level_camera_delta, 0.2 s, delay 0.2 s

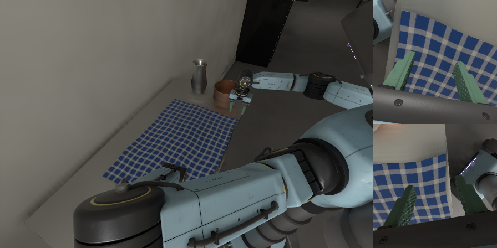R 286 655 715, 0 100 0, 92 0 -39, 58. L -42 663 217, 0 100 0, -93 0 36, 58. Camera 743, -1 73 68, 100 1 0

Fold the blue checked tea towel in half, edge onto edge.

R496530512500508501492 L518522465500512500492
